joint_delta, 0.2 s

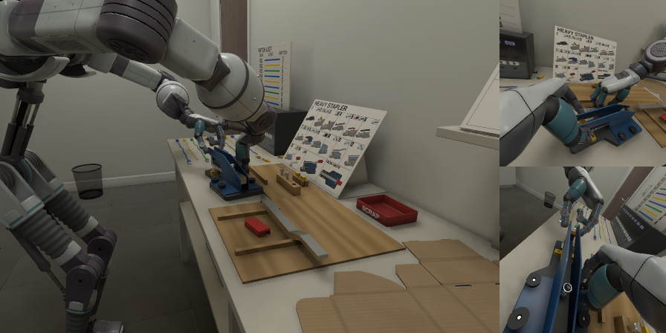R joints 116 45 -119 97 127 -39 -63, 659 -117 42, -4 1 -100, -1 100 1, 13, tips 20 40 152, 34 72 154, 8 74 154. L joints 84 54 -92 134 7 -53 128, 560 -3 103, 11 -69 -71, -99 -16 0, 17, tips 21 -32 153, 23 -84 155, 9 -55 93. Torso joints 468. Camera 534 -1143 385, 14 95 -30, 99 -14 0

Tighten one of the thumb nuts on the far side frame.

R501499499500498504505487t500499500i500501500m499500500 L500500500500500501500499t500500500i500501500m500500500
